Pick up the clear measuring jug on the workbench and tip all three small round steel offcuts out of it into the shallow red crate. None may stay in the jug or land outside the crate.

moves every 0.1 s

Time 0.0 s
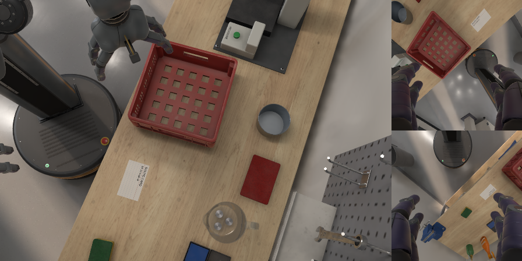C577 R375688268500600500592500540151t522413676i522587676m478587676r478413676e269640257 L461690341500600500408500460151t522588676i522412676m478412676r478588676e423650437

hold
L502503496498499499500
L505508489495498497500
L511516478492498494500
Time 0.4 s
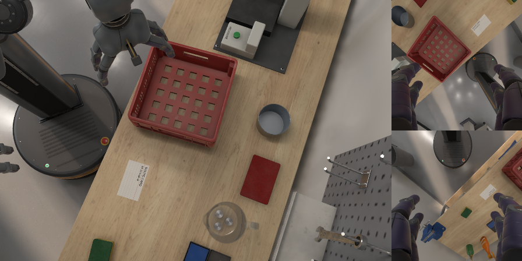C577 R375688268500600500592500540151t522413676i522587676m478587676r478413676e269640257 L463693337503600495409501458151t522588676i522412676m478412676r478588676e423651437

L518524465489497492500
L522528457487496491500
L524530453485496491500
L524530452485496490500e515507492
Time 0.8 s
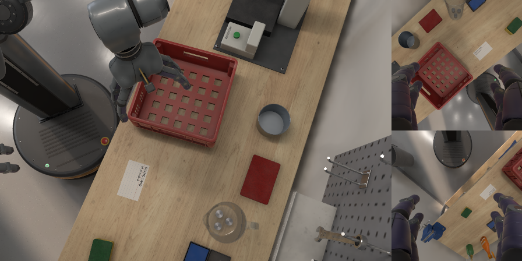C577 R376688268500600500592500540151t522413676i522587676m478587676r478413676e269640257 L473705317517596477412504452151t522588676i522412676m478412676r478588676e430655434

L523529453485495490500
L522529453484495490500
L523529452484496490500
L523531452485496489500
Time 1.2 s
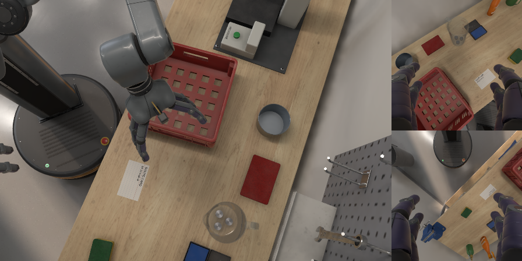C577 R375688268500600500592500540151t522413676i522587676m478587676r478413676e269640257 L484718296532585459417505445151t522588676i522412676m478412676r478588676e439658427

L524532453485496489500
L523533454484496490500
L523534455484496490500
L522535458485496490500
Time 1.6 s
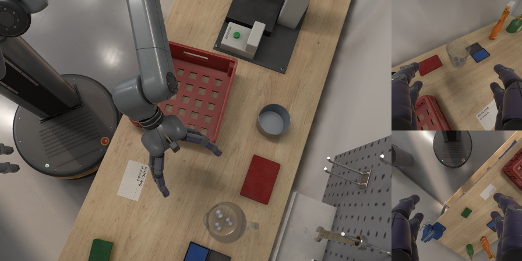C577 R375688268500600500592500540151t522413676i522587676m478587676r478413676e269640257 L495733275546569445421503439151t522588676i522412676m478412676r478588676e451665416

L521536461486496490500
L520535465486496490500
L518533472487496491500
L513528480489496492500
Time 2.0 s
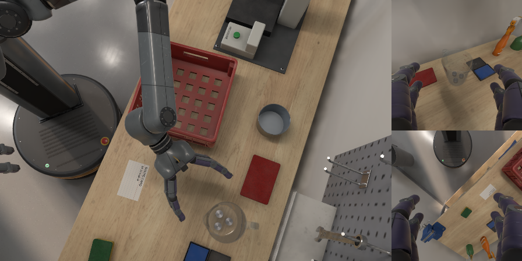C577 R376688268500600500592500540151t522413676i522587676m478587676r478413676e269640257 L504748260557552436425501434151t522588676i522412676m478412676r478588676e461684406

L508520488492497494500
L504511494494498495500
L502504498
hold
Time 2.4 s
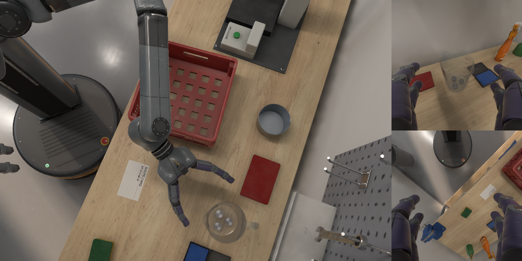C577 R375688268500600500592500540151t522413676i522587676m478587676r478413676e269640257 L506752258561544434427500432151t522588676i522412676m478412676r478588676e462692403

hold
hold
L503505497t500495500i500505500m500505500r500495500
L508511492
L514520485t500495500i500505500m500505500r500495500
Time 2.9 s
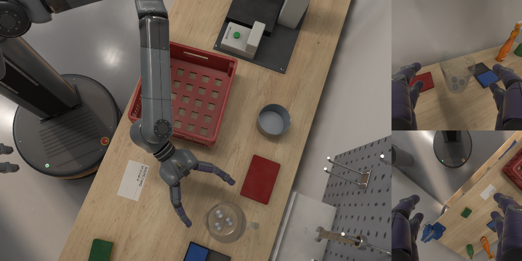C577 R375688268500600500592500540151t522413676i522587676m478587676r478413676e269640257 L508754256561544434427500432148t522584676i522417676m478417676r478583676e463695402

L519526480t500497500i500503500m500503500r500497500
L521527478t500495502i500509503m500509503r500491503
L521524478t500499500i500501500m500501500r500499500
L518519480t500496501i500509502m500509502r500491502
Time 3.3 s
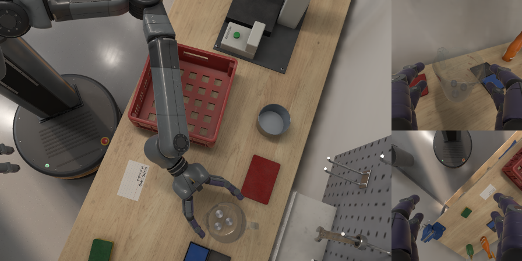C577 R376688268500600500592500540151t522413676i522587676m478587676r478413676e269640257 L517765247561544434427500432137t522579677i522423678m478423678r478577678e464711393

L515514484t500489502i500519502m500519502r500481502
L510508489t500499500i500501500m500501500r500499500
L506504494t500505499i500491498m500491498r500509498
L503502498t500508498r500515497
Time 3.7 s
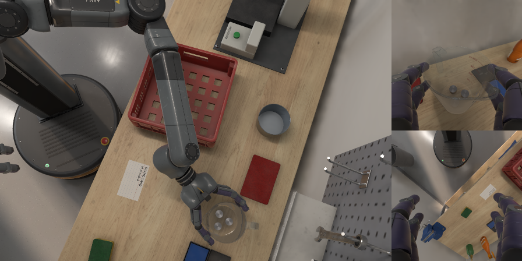C577 R376688268500600500592500540151t522413676i522587676m478587676r478413676e269640257 L522770241561544434427500432129t522576677i522428678m478428678r478573678e463718388

L501500499r500508498
Lt500501499
hold
Lt500491500i500503500m500503500r500497500
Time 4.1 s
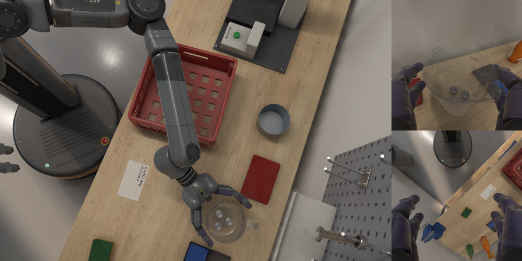C577 R376688268500600500592500540151t522413676i522587676m478587676r478413676e269640257 L522770241561544434427500432141t522580676i522420676m478420676r478580676e463718387

Lt500486500i500511500m500511500r500489500
Lt500488500r500489500
Li500510499m500510499r500489499
Lt500501500i500510499m500510499r500489499
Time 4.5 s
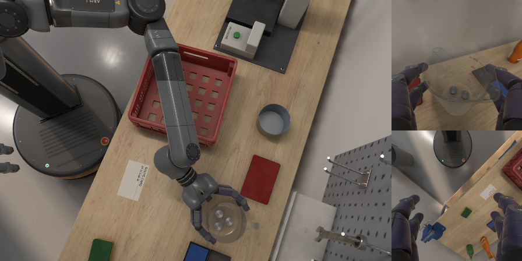C577 R376688268500600500592500540151t522413676i522587676m478587676r478413676e269640257 L522770241561544434427500432117t522568676i522431676m478431676r478569676e463718387

Lt500509500i500511500m500511500r500489500
Li500512500m500512500r500500501
Lt500493501i500514501m500512501r500485501
Lt500477501i500528499m500527499r500468499
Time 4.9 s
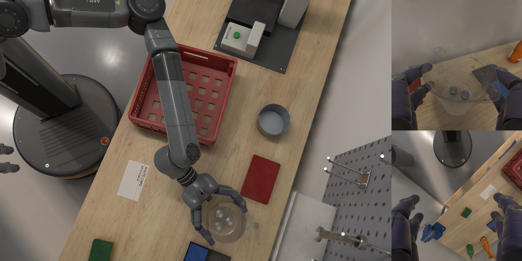C577 R376688268500600500592500540151t522413676i522587676m478587676r478413676e269640257 L522770241561544434427500432114t522574676i522440676m478442676r478567676e463718387

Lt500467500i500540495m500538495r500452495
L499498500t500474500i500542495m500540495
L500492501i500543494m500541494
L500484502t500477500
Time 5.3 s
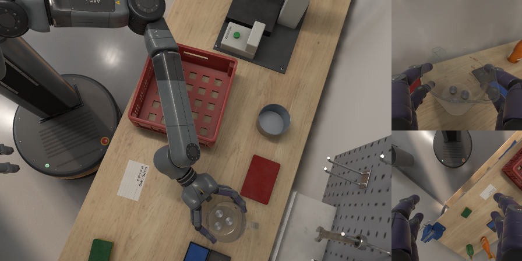C577 R376688268500600500592500540151t522413676i522587676m478587676r478413676e269640257 L522769241561544434427500432107t522566676i522440676m478441676r478564676e463718388

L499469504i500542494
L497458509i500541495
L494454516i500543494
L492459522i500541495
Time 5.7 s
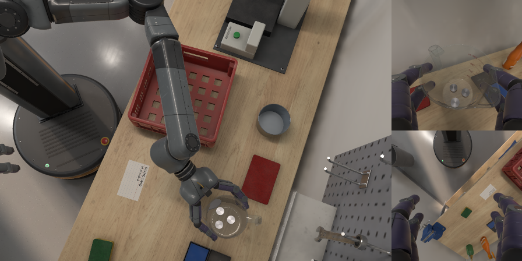C577 R376688268500600500592500540151t522413676i522587676m478587676r478413676e269640257 L521754245561544434427500432105t522564676i522440676m478442676r478563676e464708393

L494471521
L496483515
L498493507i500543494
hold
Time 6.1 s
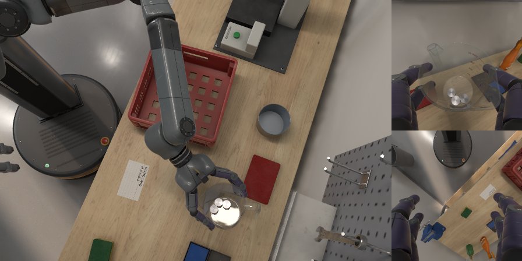C577 R376688268500600500592500540151t522413676i522587676m478587676r478413676e269640257 L519745252561544434427500432105t522564676i522440676m478442676r478563676e464698399

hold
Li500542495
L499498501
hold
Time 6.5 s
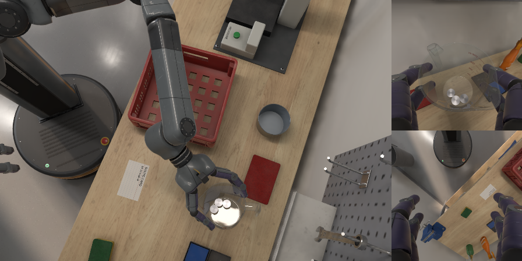C577 R376688268500600500592500540151t522413676i522587676m478587676r478413676e269640257 L519745252561544434427500432105t522564676i522440676m478442676r478563676e464698399

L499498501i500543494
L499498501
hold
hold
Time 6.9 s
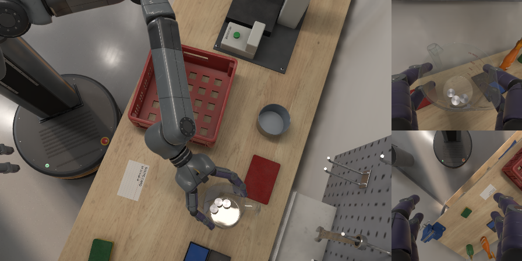C577 R376688268500600500592500540151t522413676i522587676m478587676r478413676e269640257 L519745252561544434427500432105t522564676i522440676m478442676r478563676e464698400

L498494504502500497500
L496489509506499493500
L494483519510497488500
L492479529514496485500
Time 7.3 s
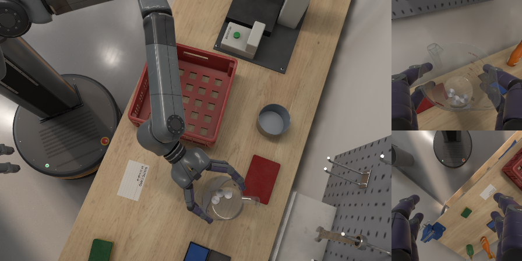C577 R376688268500600500592500540151t522413676i522587676m478587676r478413676e269640257 L518740258569542441430518431105t522564676i522440676m478442676r478563676e463695402

L490479539517495484500
L488483547519494484500
L487488552520493485500
L488492553521492487500e489475515
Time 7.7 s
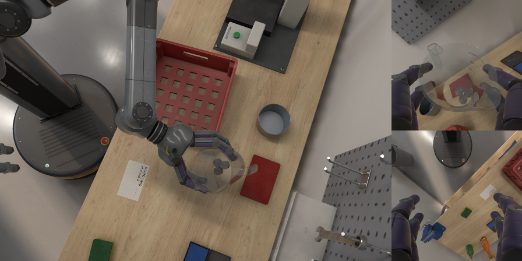C577 R376688268500600500592500540151t522413676i522587676m478587676r478413676e269640257 L513733280583539459444552436105t522564676i522440676m478442676r478563676e459680409

L488497552522491489500
L488500552523491490500
L488503552524492491500
L488505553524491492500
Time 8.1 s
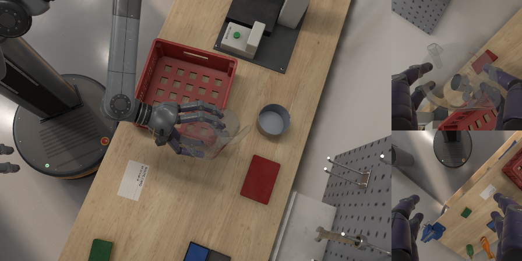C577 R376688268500600500592500540151t522413676i522587676m478587676r478413676e269640257 L508734304592536482460579454105t522564676i522440676m478442676r478563676e454670414

L488507553525490494500
L489509552526490496500
L490512550526491497500
L490514549526491499500e500493495
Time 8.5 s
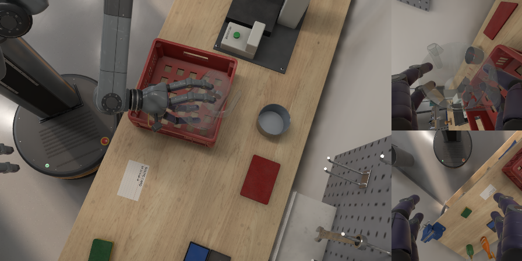C577 R376688268500600500592500540151t522413676i522587676m478587676r478413676e269640257 L504737324594533504469593479105t522564676i522440676m478442676r478563676e451662413

L490515547526491501500e502497494
L490516544526491502500
L491517539526493504500e505496484
L493517534526494505500e506489477
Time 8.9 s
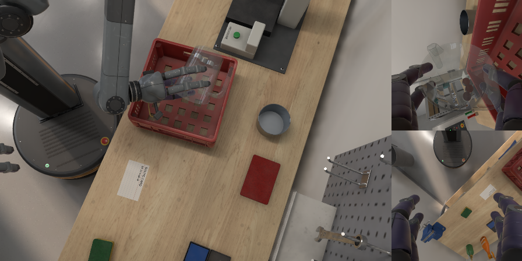C577 R376688268500600500592500540151t522413676i522587676m478587676r478413676e269640257 L500744344592529526467594512105t522564676i522440676m478442676r478563676e452659410

L494516529526495506500e506487471
L494515525525496507500e506488469
L495513520523498508500e504489468
L497512516521498508500e504489467
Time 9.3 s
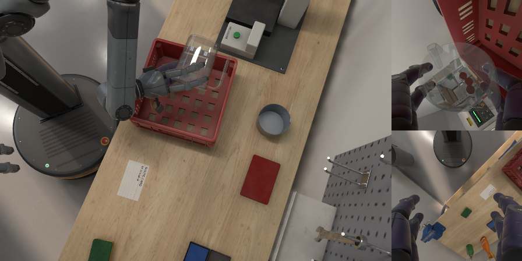C577 R376688268500600500592500540151t522413676i522587676m478587676r478413676e269640257 L497752357587525542455577546105t522564676i522440676m478442676r478563676e454653397

L497510513518499507500e502491468
L498507509516500506500e501491471
L498504505513501506500e498490474
L499502502511501505500e499494482
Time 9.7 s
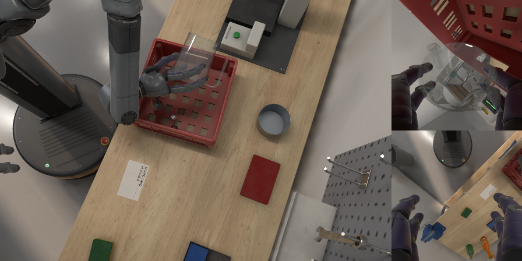C577 R376688268500600500592500540151t522413676i522587676m478587676r478413676e269640257 L496755360585522547450560562105t522564676i522440676m478442676r478563676e455649383

L499500501509501504500
L500500501507502503500
L500500501504501502500
L499500500502500502500
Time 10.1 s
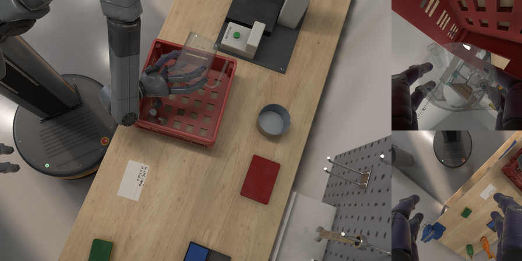C577 R376688268500600500592500540151t522413676i522587676m478587676r478413676e269640257 L496755361585522548448552568105t522564676i522440676m478442676r478563676e455648380

L499499499501500501500
L500499500
hold
hold
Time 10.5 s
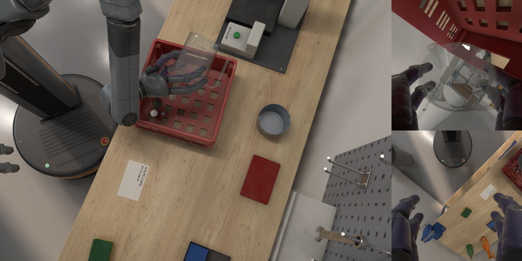C577 R376688268500600500592500540151t522413676i522587676m478587676r478413676e269640257 L497755360585522548448551569105t522564676i522440676m478442676r478563676e454648380

hold
hold
L499500499
hold
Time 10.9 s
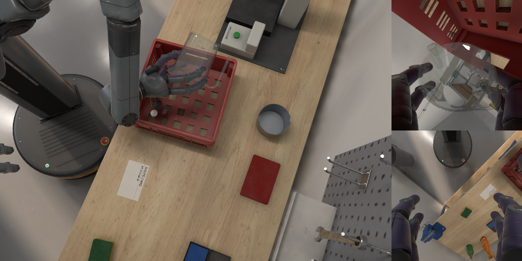C577 R376688268500600500592500540151t522413676i522587676m478587676r478413676e269640257 L496755360585522548448551569105t522564676i522440676m478442676r478563676e455648380

L500500500
hold
hold
hold
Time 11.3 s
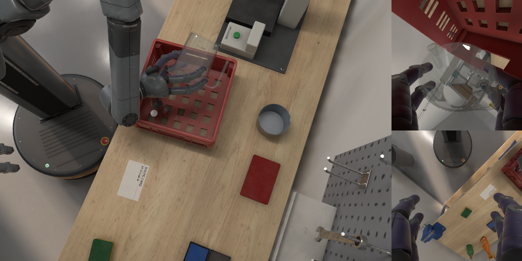C577 R376688268500600500592500540151t522413676i522587676m478587676r478413676e269640257 L497755360585522548448551569105t522564676i522440676m478442676r478563676e455648380

hold
L500497497494502497500
L500494494487505495500
L501490489479507494500
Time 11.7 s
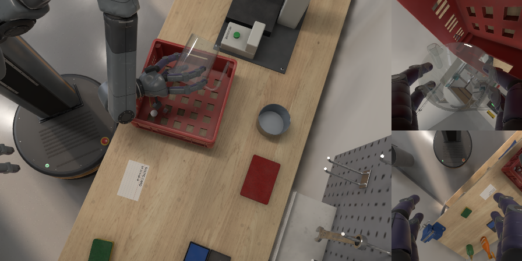C577 R376688268500600500592500540151t522413676i522587676m478587676r478413676e269640257 L497754358588524540454563563105t522564676i522440676m478442676r478563676e453646382

L502487484473507494500
L504484476471507495500
L506482468471507497500
L509480460471506499500
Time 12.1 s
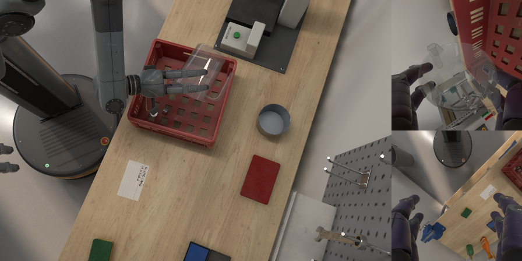C577 R375688268500600500592500540151t522413676i522587676m478587676r478413676e269640257 L500747345593532518464587533105t522564676i522440676m478442676r478563676e446639392

L511479453471506500500
L512479448471506502500
L512481446471505504500
L512483445472504506500
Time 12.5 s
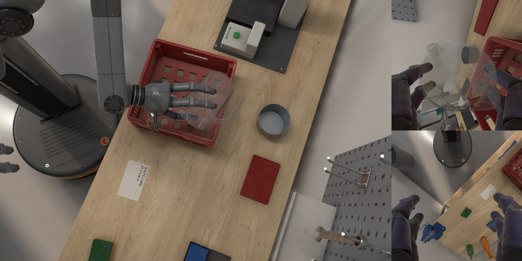C577 R375688268500600500592500540151t522413676i522587676m478587676r478413676e269640257 L505738321592539496461592494105t522564676i522440676m478442676r478563676e443641402

L513485443473504508500
L513488442473504509500
L513491442474503510500
L514493442476503512500
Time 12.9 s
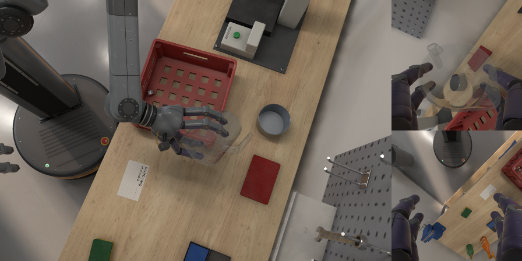C577 R376688268500600500592500540151t522413676i522587676m478587676r478413676e269640257 L510734295585546475447575461105t522564676i522440676m478442676r478563676e450653407

L513497443477503513500
L512501449480502513500e522551495
L510504455483501512500
L508505460485501511500e516556490
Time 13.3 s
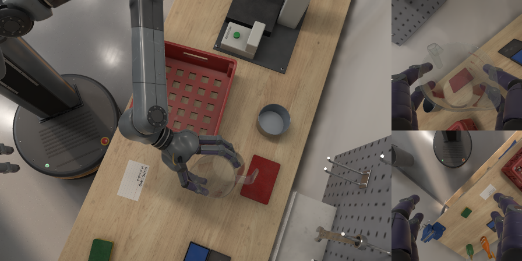C577 R376688268500600500592500540151t522413676i522587676m478587676r478413676e269640257 L515734272575553460434549443105t522564676i522440676m478442676r478563676e460676404

L507507470489500509500
L506508479492500507500
L505508481493500506500e502549491
L504507480493500506500e501538486
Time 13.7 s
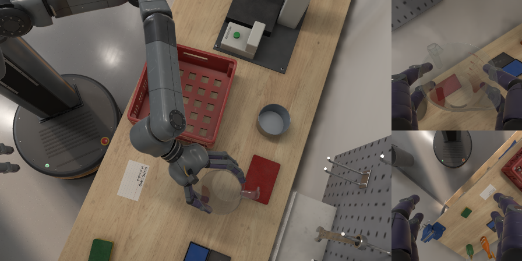C577 R376688268500600500592500540151t522413676i522587676m478587676r478413676e269640257 L518738262568556453430533437105t522564676i522440676m478442676r478563676e463702400

L504507479493500506500e500532486
L506515474491499509500
L507527467489499513500
L507536466490499513500
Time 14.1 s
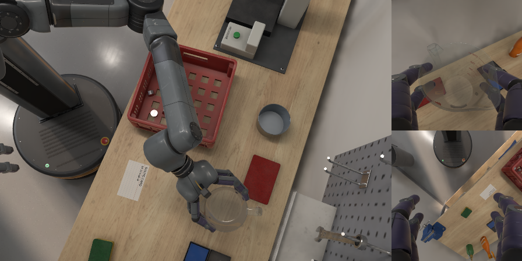C577 R375688268500600500592500540151t522413676i522587676m478587676r478413676e269640257 L520747249559560446427512433105t522564676i522440676m478442676r478563676e462719390

L506539473492499510500
L504539482495499505500
L502536490
L500530495500500500500
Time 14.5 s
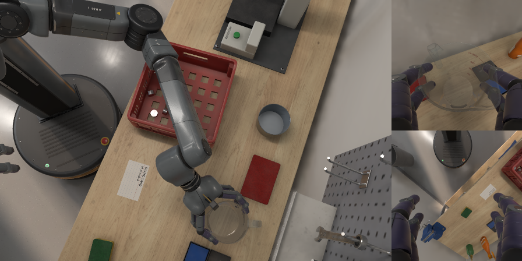C577 R376688268500600500592500540151t522413676i522587676m478587676r478413676e269640257 L522762241556561444427503432105t522564676i522440676m478442676r478563676e460730382

L500525498
L500519500
L500512501
L499505501
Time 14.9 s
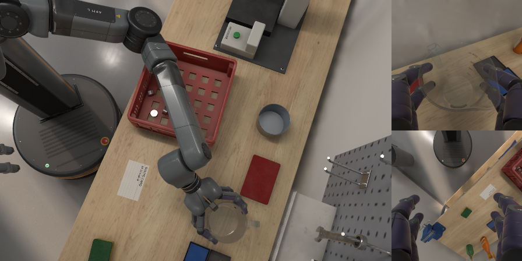C577 R376688268500600500592500540151t522413676i522587676m478587676r478413676e269640257 L522771241556561444427503432105t522564676i522440676m478442676r478563676e458733381

hold
hold
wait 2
L500501500t500489501i500522499m500521499r500477500
Lt500499500i500500501m500500501r500500501
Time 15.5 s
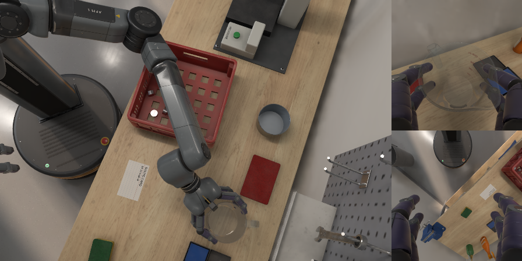C577 R376688268500600500592500540151t522413676i522587676m478587676r478413676e269640257 L522771241556561444427504432105t522564676i522440676m478442676r478563676e458733381

L500501500t500501500i500499500m500499500r500501500
Lt500503500i500498500m500498500r500503500
Lt500503500i500497500m500497500r500503500
L500500501t500507500i500492500m500489500r500508500
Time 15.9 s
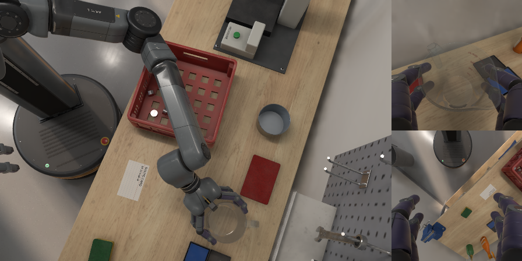C577 R375688268500600500592500540151t522413676i522587676m478587676r478413676e269640257 L522771241556561444427504432112t522568676i522436676m478439676r478566676e458733381

L497496504499500500500t500516500i500484500m500480500r500515500
L493490508t500522499i500478499m500476499r500520499e500497510
L487483514t500513500r500515500
L481476520t500503500
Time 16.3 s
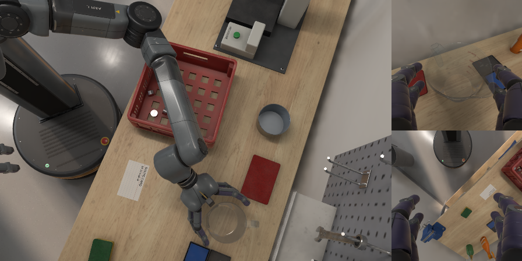C577 R376688268500600500592500540151t522413676i522587676m478587676r478413676e269640257 L520769243556561443427503432150t522587676i522417676m478417676r478584676e459731386

L477466525t500499500
L475461526
L480468519t500501500
L487479512501500501500
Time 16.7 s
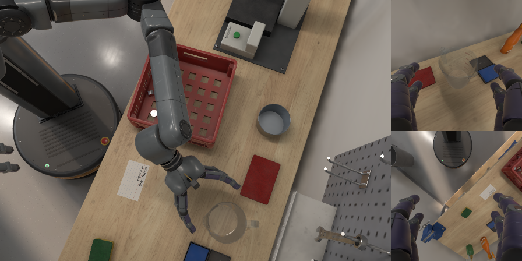C577 R375688268500600500592500540151t522413676i522587676m478587676r478413676e269640257 L509752255556560443427503432151t522588676i522412675m478412676r478588676e462714398

L492484508
L493484508e502474507
L492484508e500481509
L491484508e498497506
